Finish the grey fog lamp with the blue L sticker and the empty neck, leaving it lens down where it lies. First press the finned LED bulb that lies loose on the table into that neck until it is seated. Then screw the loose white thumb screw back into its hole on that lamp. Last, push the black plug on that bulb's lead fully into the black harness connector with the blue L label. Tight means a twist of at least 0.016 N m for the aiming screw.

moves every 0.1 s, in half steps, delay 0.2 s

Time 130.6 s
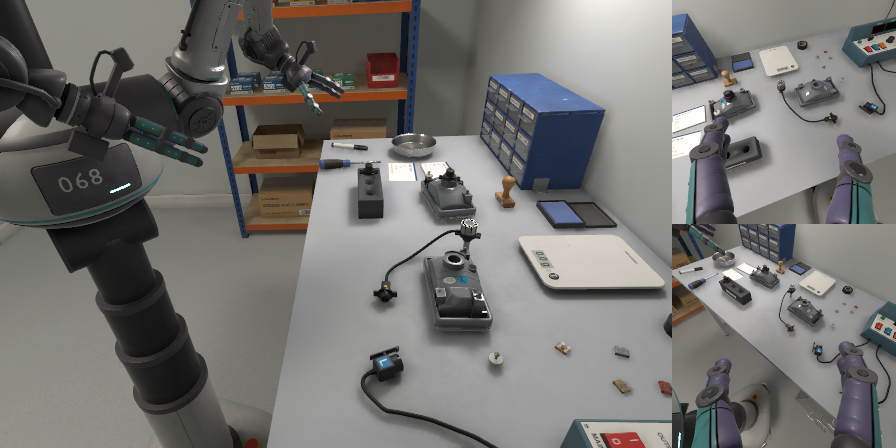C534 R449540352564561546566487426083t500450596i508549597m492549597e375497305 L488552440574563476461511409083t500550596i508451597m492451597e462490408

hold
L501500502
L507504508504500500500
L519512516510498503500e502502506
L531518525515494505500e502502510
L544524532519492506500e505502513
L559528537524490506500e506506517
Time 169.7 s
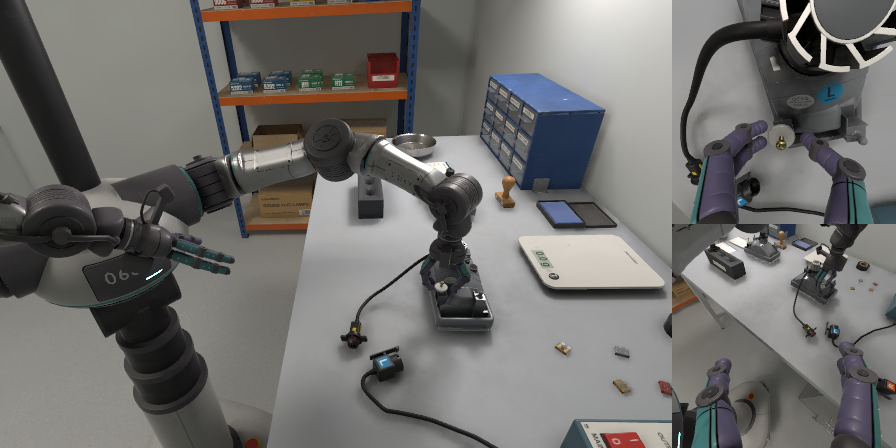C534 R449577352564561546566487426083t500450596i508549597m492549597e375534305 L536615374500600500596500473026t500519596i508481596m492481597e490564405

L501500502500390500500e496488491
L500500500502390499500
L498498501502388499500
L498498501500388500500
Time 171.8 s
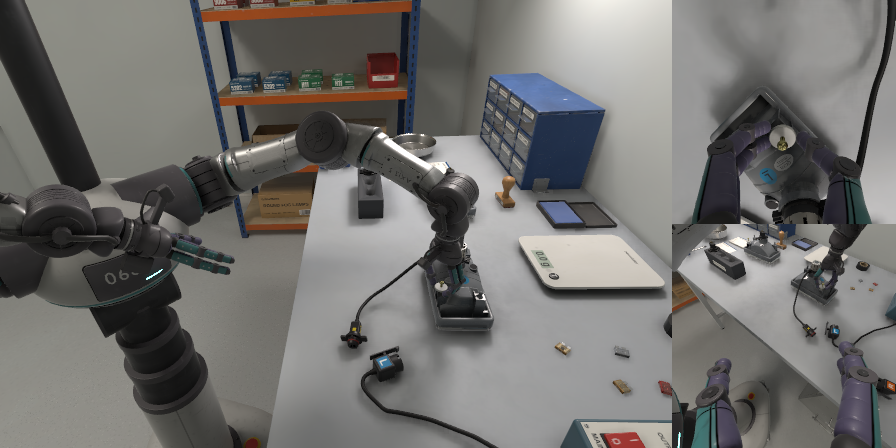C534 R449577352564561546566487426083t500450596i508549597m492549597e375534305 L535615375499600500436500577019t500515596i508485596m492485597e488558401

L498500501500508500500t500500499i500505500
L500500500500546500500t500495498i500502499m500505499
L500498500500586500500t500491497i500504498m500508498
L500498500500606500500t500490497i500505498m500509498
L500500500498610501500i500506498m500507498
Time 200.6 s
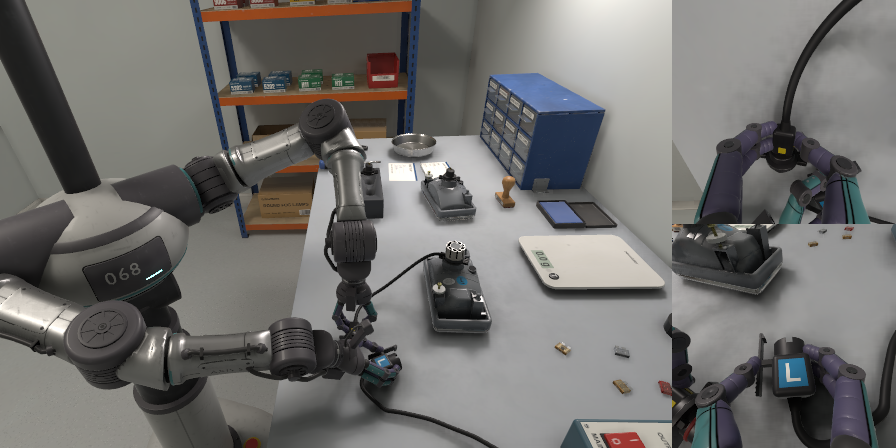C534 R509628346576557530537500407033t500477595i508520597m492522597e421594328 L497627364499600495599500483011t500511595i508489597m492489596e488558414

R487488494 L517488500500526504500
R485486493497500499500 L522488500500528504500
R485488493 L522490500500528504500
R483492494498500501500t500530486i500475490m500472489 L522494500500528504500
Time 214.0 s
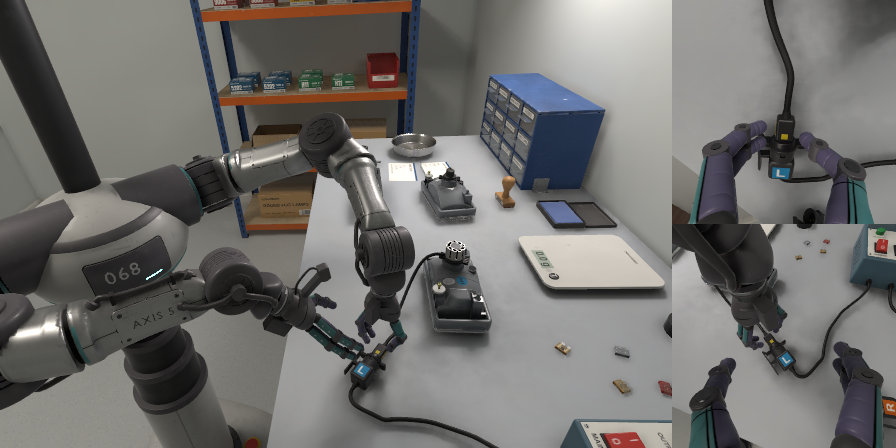C534 R493600339569569522534496406080t500454596i508545597m492545597e412571307 L507623351497600495581500441024t500517595i508482596m492482597e489561402

L500510500
hold
hold
Lt500498500i500502500m500502500
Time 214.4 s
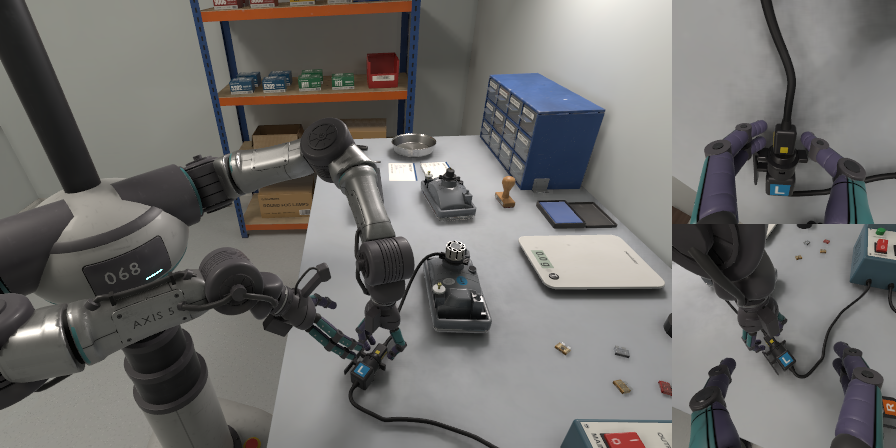C534 R493600339569569522534496406080t500454596i508545597m492545597e412571307 L507627351497600495581500441027t500519596i508481597m492481597e490563401

Lt500495500i500506500m500505500
hold
Lt500495500i500506500m500505500
Lt500495500i500506500m500505500
Lt500495500i500506500m500505500
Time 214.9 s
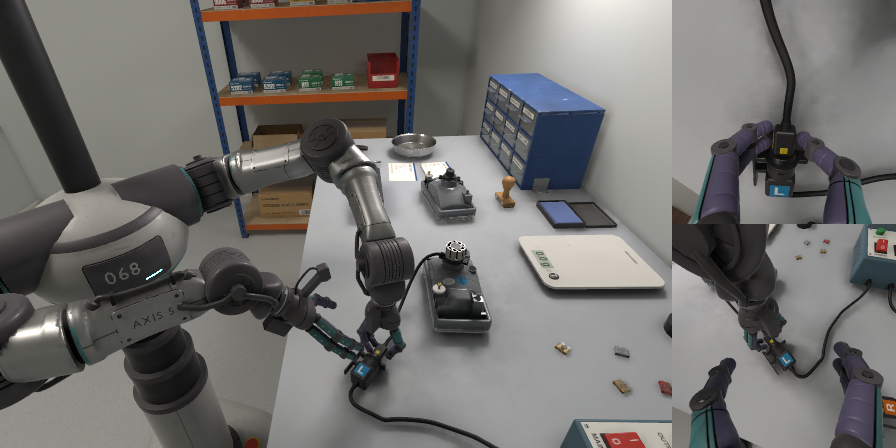C534 R493600339569569522534496406080t500454596i508545597m492545597e412571307 L507627351497600495581500441018t500515596i508486597m492485597e490563401

Lt500500499i500501499m500505500
Lt500491497i500508497m500506498
Lt500476486i500519490m500517491
Lt500467474i500527483m500526484
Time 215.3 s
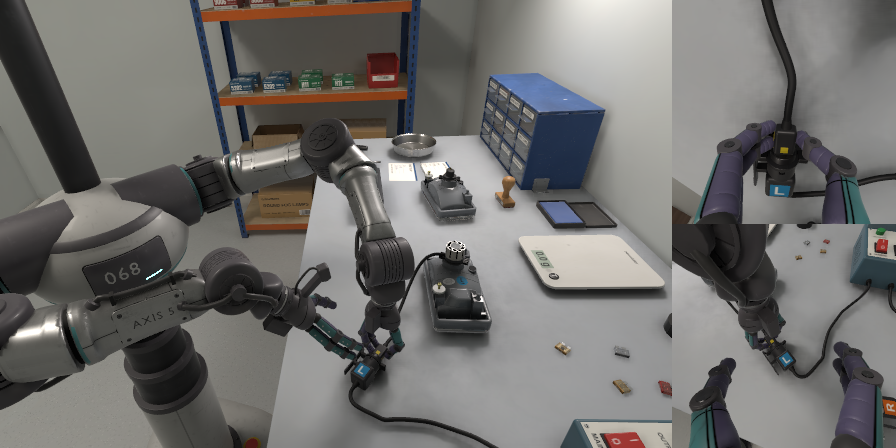C534 R493600339569569522534496406080t500454596i508545597m492545597e412571307 L507627351497600495581500441015t500514597i508488598m492488597e490563401

Lt500466470i500529480m500528481
Lt500467471
Lt500468472i500530480
Lt500468473
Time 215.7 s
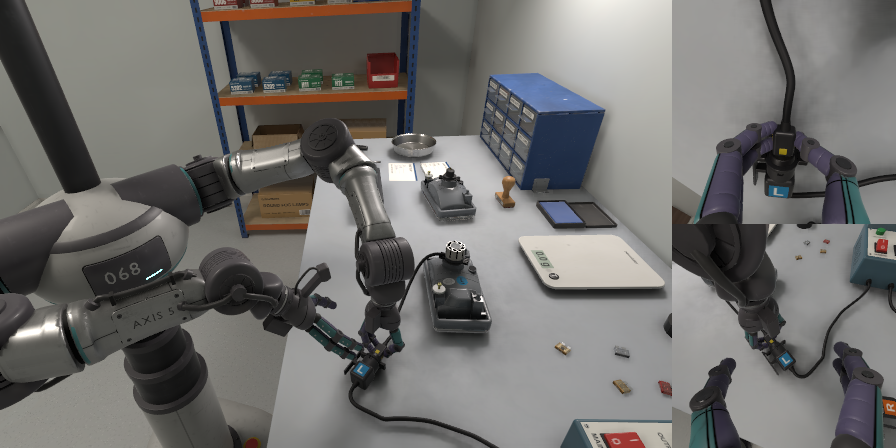C534 R493600339569569522534496406080t500454596i508545597m492545597e412571307 L507627351497600495581500441011t500511595i508489597m492489596e490563401

L505494502500508500500
L513488506500516500500
L523482509500524500500
L527478509500530500500
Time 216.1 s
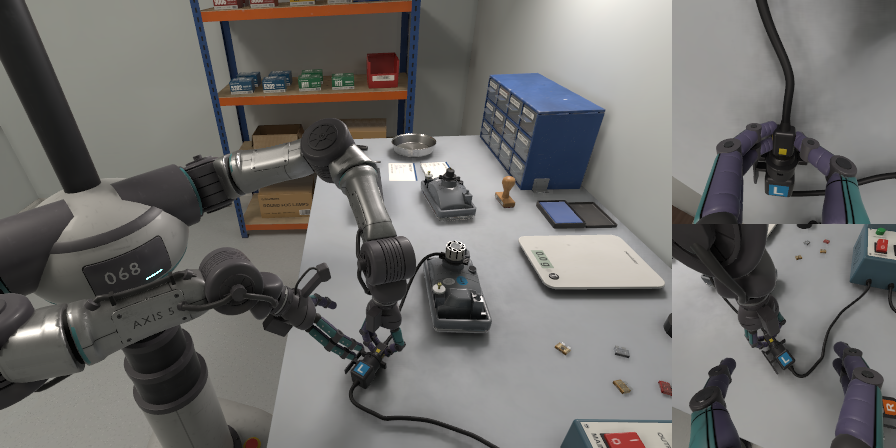C534 R493600339569569522534496406080t500454596i508545597m492545597e412571307 L508626352497600495579500439011t500511595i508489597m492489596e490563401

L531482509500536500500
L534488511500538500500
L534492511500536500500
L536494510500536500500
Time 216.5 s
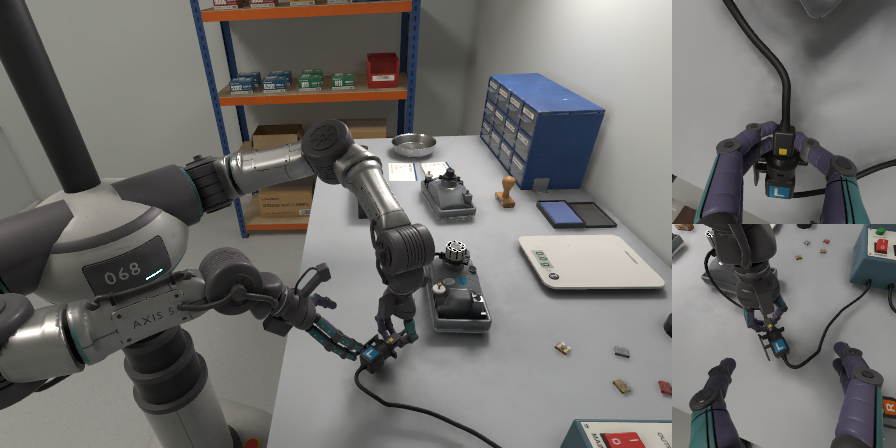C534 R493600339569569522534496406080t500454596i508545597m492545597e412571307 L514622354495600496562500422011t500511595i508489597m492489596e490563402

L536496510502538499500
L534494511499536498500
L527494509499528498500
R498500501 L518496508500520500500
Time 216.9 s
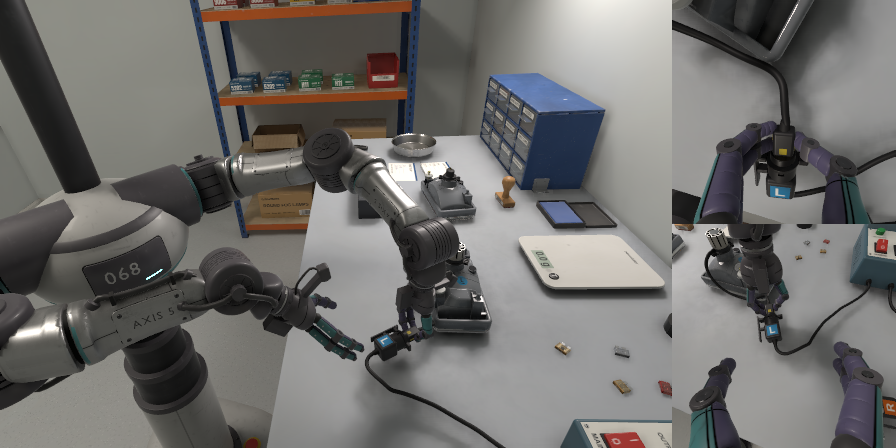C534 R493600339569569522534496406080t500454596i508545597m492545597e412571307 L522621355495600498539500408011t500511595i508489597m492489596e490566399

L510498503500512500500
hold
hold
hold
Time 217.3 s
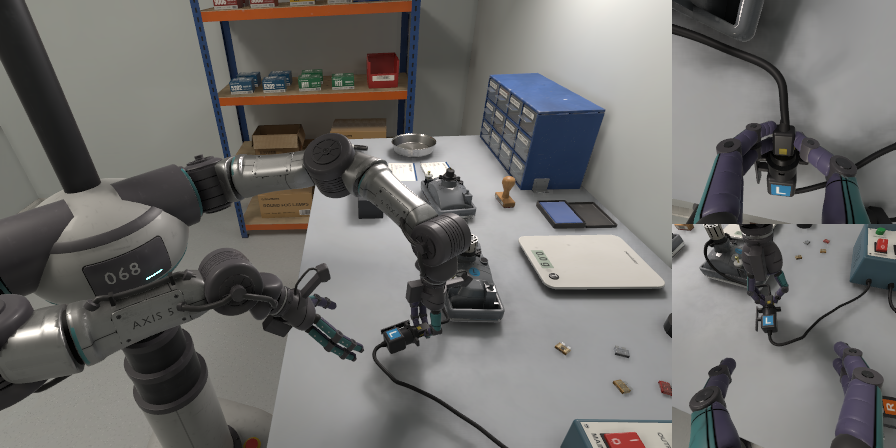C534 R492600339569569522534496406080t500454596i508545597m492545597e412571307 L525621357495600498527500404011t500511595i508489597m492489596e490568398

hold
L501498497500512500500
L503496492500524500500
L503494490500530500500
L503494490500526500500
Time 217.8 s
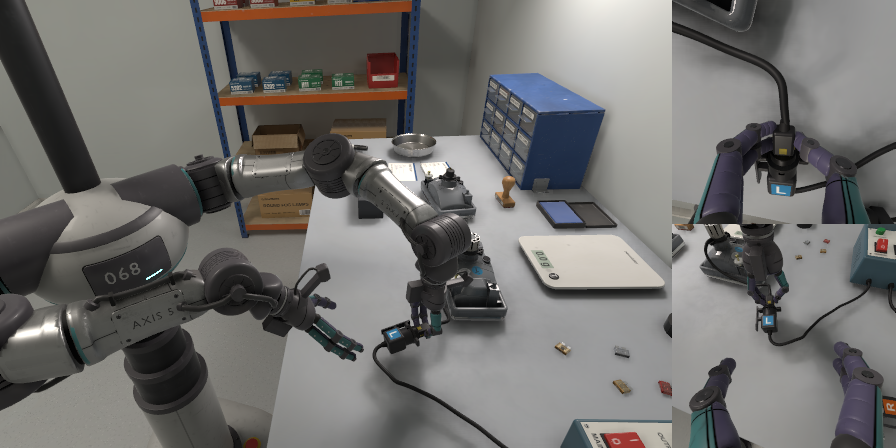C534 R492600339569569522534496406080t500454596i508545597m492545597e412571307 L525621356495600498525500403011t500511595i508489597m492489596e490568397

L499500496500510500500
L492504501500492500500
L486506503500478500500
L484508504500470500500
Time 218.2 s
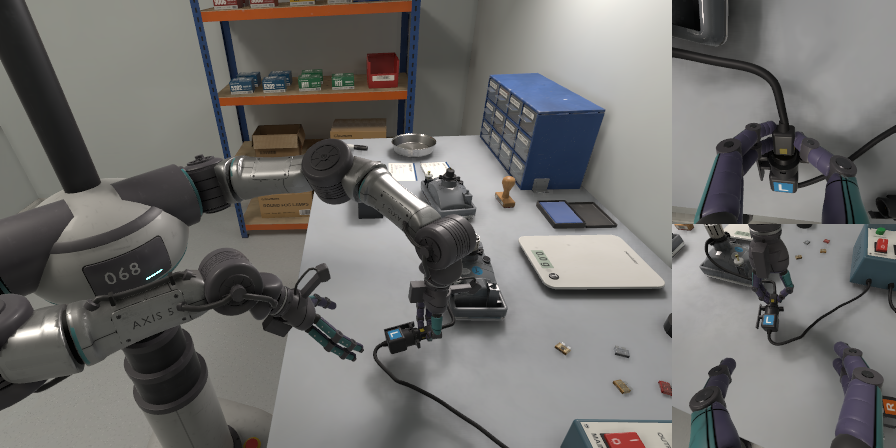C534 R492600339569569522534496406080t500454596i508545597m492545597e412571307 L526620355495600499510500400011t500511595i508488597m492489596e490569395

L484508502500468500500t500469474i500531479m500528480
L484508502500466500500
L484510504501466502500
L484510502501468502500
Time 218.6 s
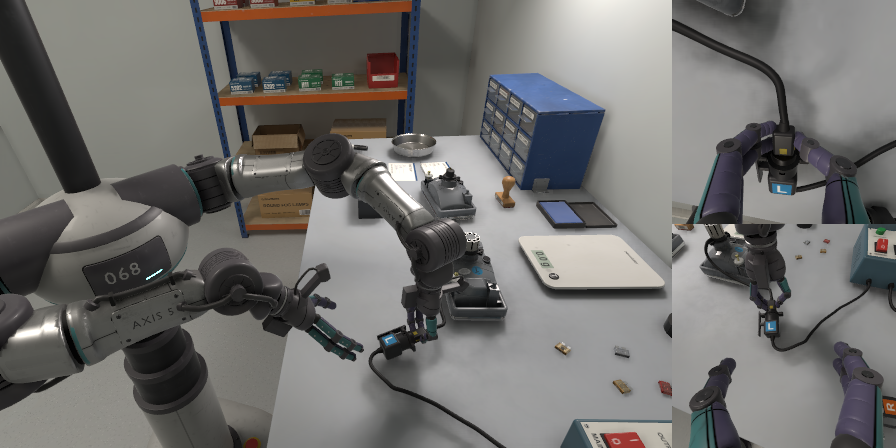C534 R492600339569569522534496406080t500454596i508545597m492545597e412571307 L523622355495600498529499404011t500511595i508489597m492489596e490568398

L484512504500472500500
L486514503500476500500
L490512502500484500500
L494508502500490500500t500474483i500525486m500523486
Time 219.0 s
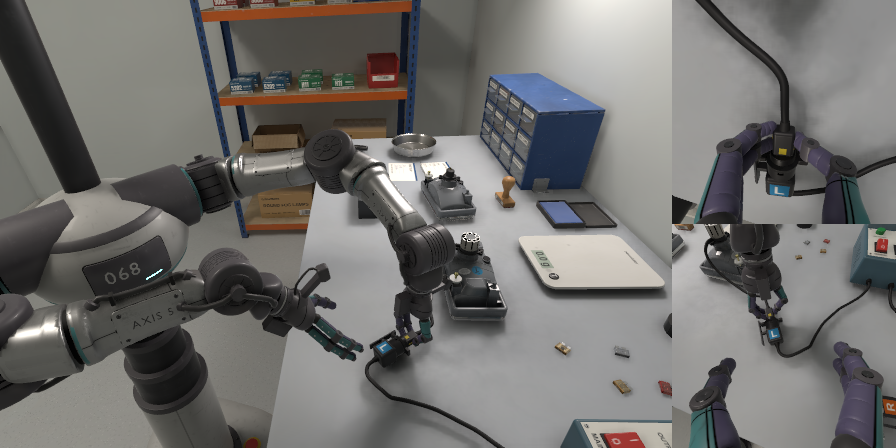C534 R492600339569569522534496406080t500454596i508545597m492545597e412571307 L520625356495600497551500414011t500511595i508489597m492489596e490567400

L496504501500494500500t500490496i500509497m500509497
Lt500501500i500500501m500500501
Li500499500m500499500
hold
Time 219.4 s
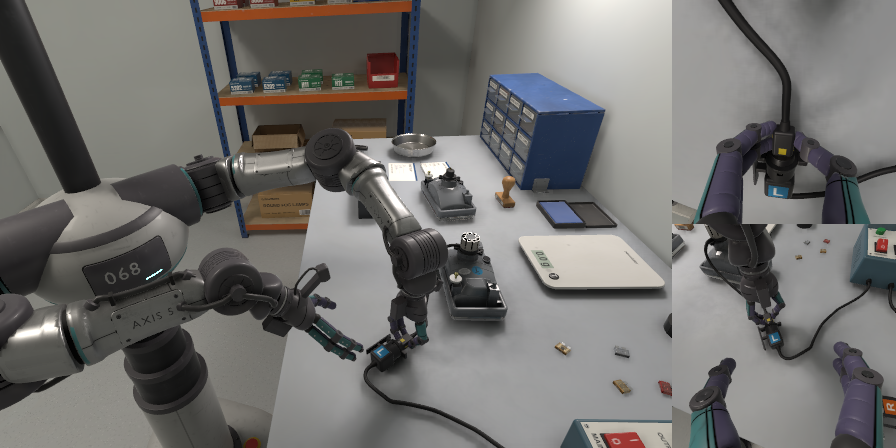C534 R492600339569569522534496406080t500454596i508545597m492545597e412571307 L518627356495600497558500419011t500511595i508489597m492488597e491567401

Lt500500499i500500499m500500499
Li500500499
Lt500502499i500498499m500498499
Lt500503500i500497500m500497500
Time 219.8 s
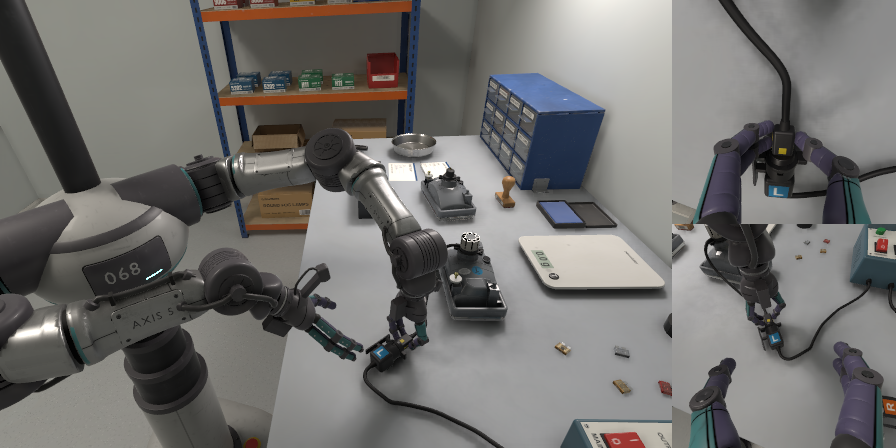C534 R492600339569569522534496406080t500454596i508545597m492545597e412571307 L518627356495600497559500419016t500514595i508486597m492486597e491567401

Lt500502500
Li500498500
Lt500503501i500496500m500497500
Li500497500
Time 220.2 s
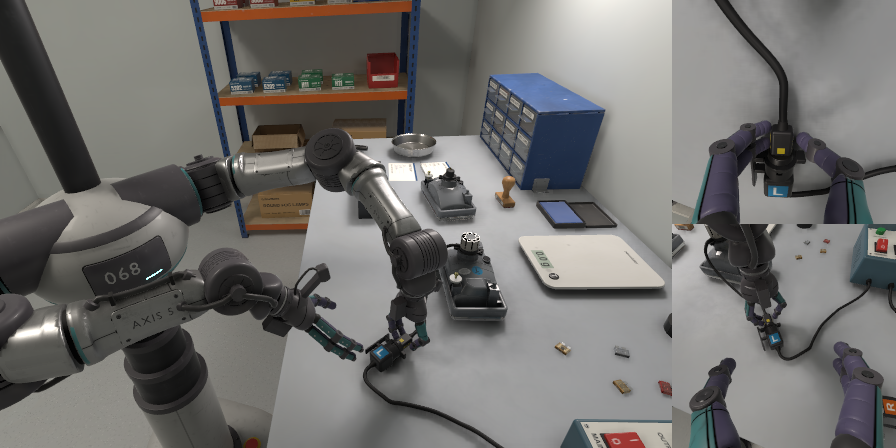C534 R492600339569569522534496406080t500454596i508545597m492545597e412571307 L518627356495600497559500419021t500516595i508484597m492484597e491567401

Lt500503501
Lm500499500
hold
hold
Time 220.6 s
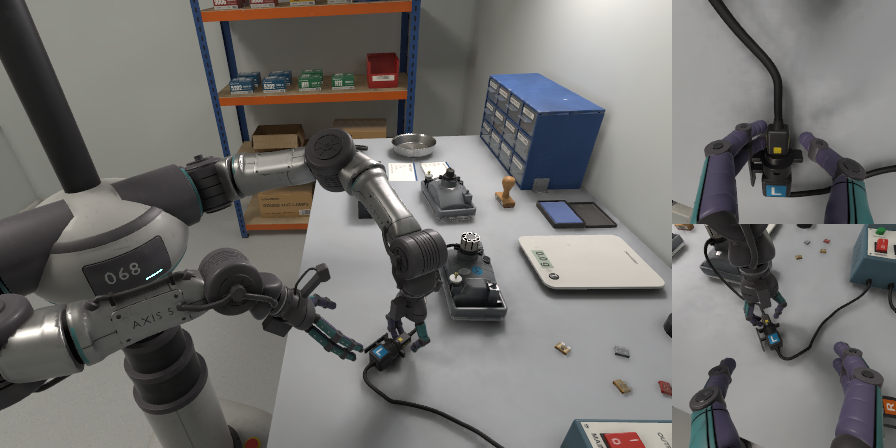C534 R492600339569569522534496406080t500454596i508545597m492545597e412571307 L518627356495600497559500419026t500518595i508481597m492482597e491567401

L501496502
L499494503
L499492503
L499488503
L498484501
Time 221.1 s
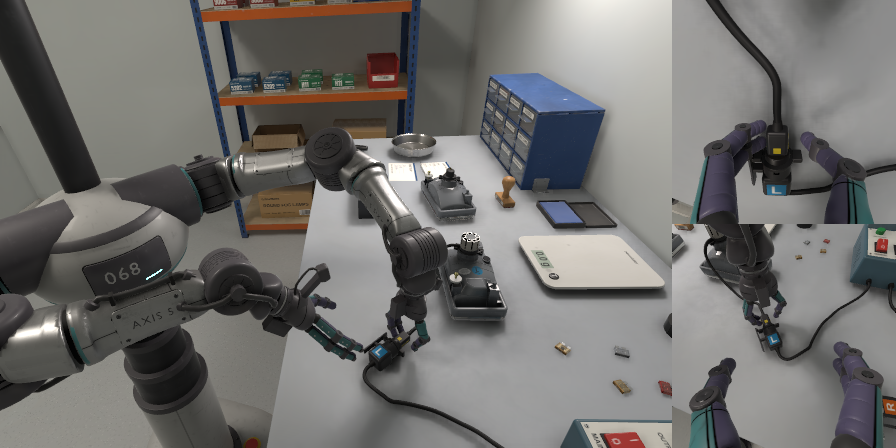C534 R492600339569569522534496406080t500454596i508545597m492545597e412571307 L518626356495600497558500419027t500519596i508480597m492481597e491567402

L498480501
L498472501
L498468501
L498470501
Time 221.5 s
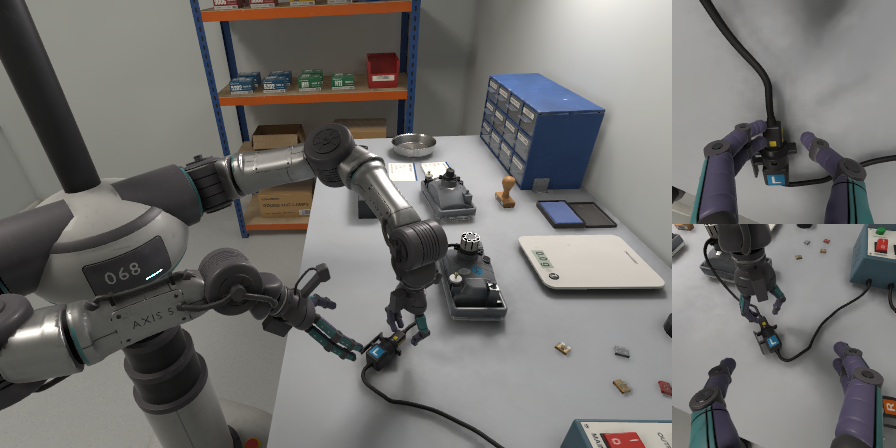C534 R492600339569569522534496406080t500454596i508545597m492545597e412571307 L518623357495600497559500419027t500519596i508480597m492481597e490565403

L500476500
hold
L500496500
hold
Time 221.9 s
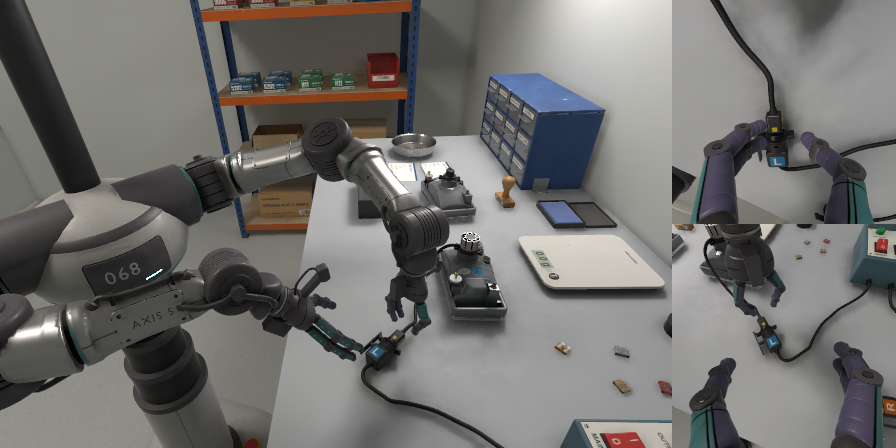C534 R492600339569569522534496406080t500454596i508545597m492545597e412571307 L518617357495600497559500419027t500519596i508480597m492481597e490563403

hold
L496486506497500493500t500504500i500497500m500497500
L492472512492500486500t500507500i500494500m500493500
L489458517490502480500t500510500i500490500m500490500
L487450518488502475500t500512500i500488500m500488500
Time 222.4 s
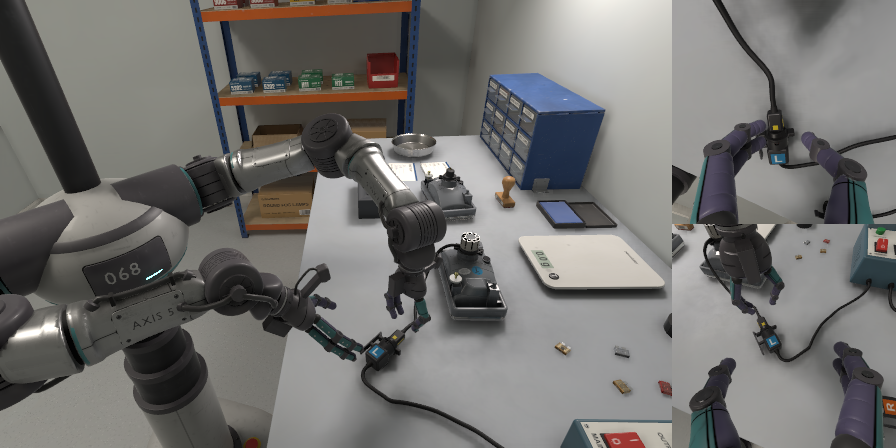C534 R492600339569569522534496406080t500454596i508545597m492545597e412571307 L517615357499600495558497419030t500521596i508479597m492480597e490562405

L486446520489502472500t500511500i500489500m500489500
L485444523489502470500
L485444523487502471500
L486446520487502473500
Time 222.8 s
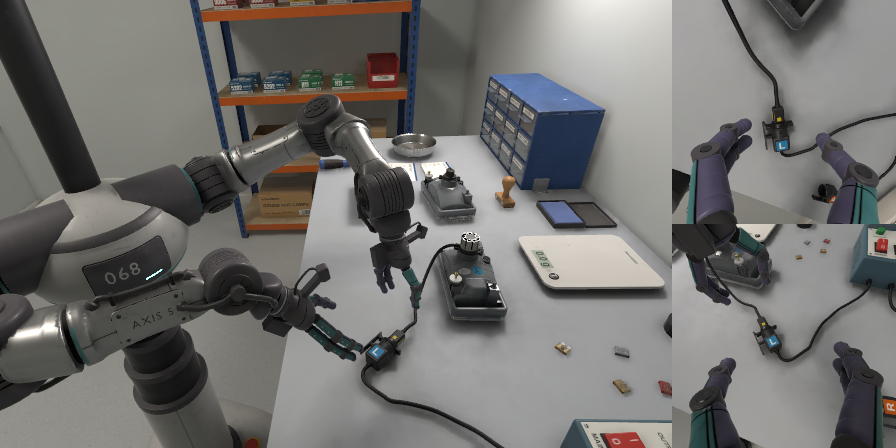C534 R492600339569569522534496406080t500454596i508545597m492545597e412571307 L515604361517598487555480419055t500534596i508467597m492467597e487557416

L489458515491502478500
L492470512494500485500
L496484506
L498494501499500498500
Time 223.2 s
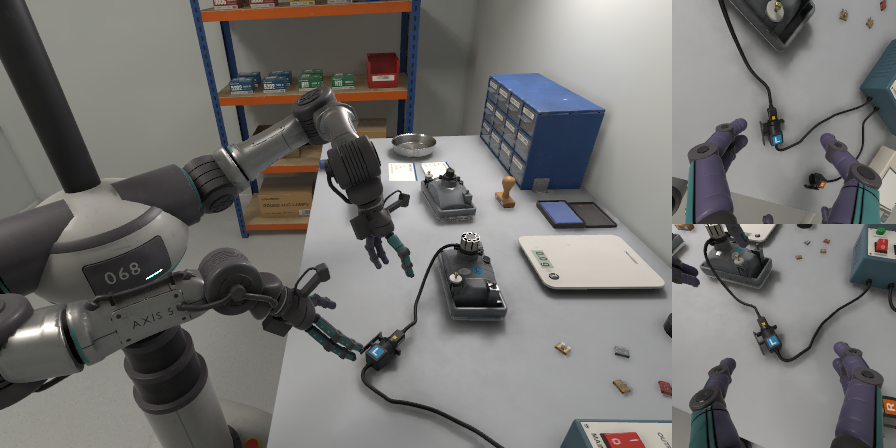C534 R492600339569569522534496406080t500454596i508545597m492545597e412571307 L513594365535591479549464421059t500536596i508465597m492465597e484556427

L500500500
L500500500
hold
hold
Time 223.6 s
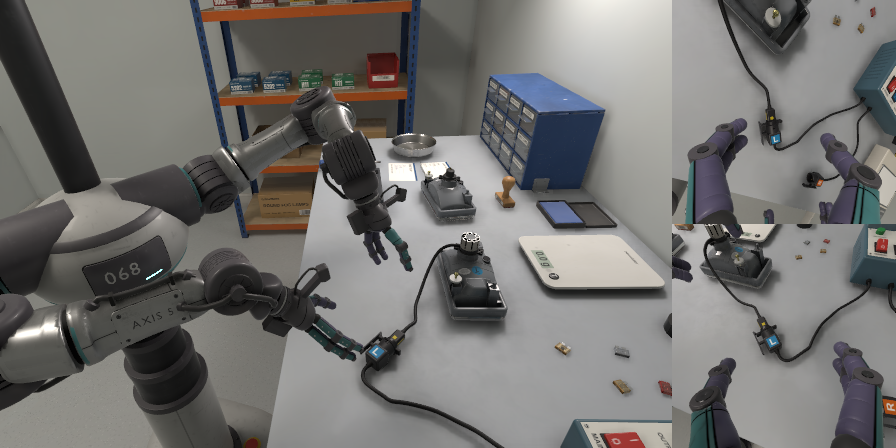C534 R492600339569569522534496406080t500454596i508545597m492545597e412571307 L513593366536591479548462421059t500536596i508465597m492465597e483556429

hold
hold
hold
hold
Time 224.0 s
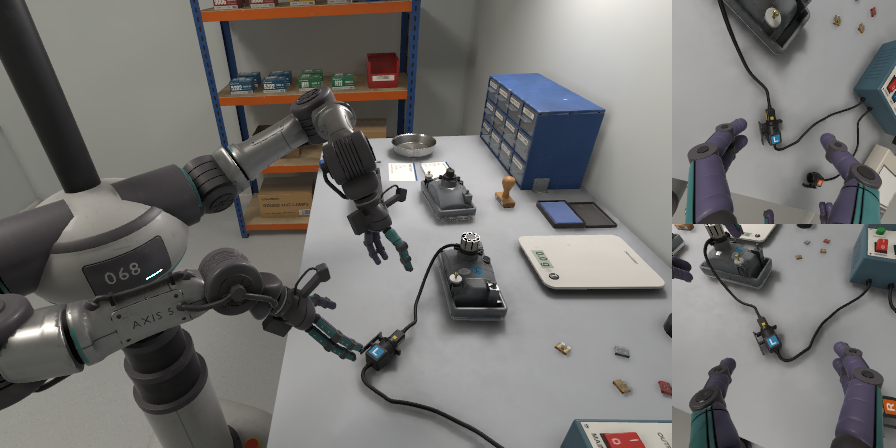C534 R492600339569569522534496406080t500454596i508545597m492545597e412571307 L513593365536591479548462421059t500536596i508465597m492465597e483556429

done
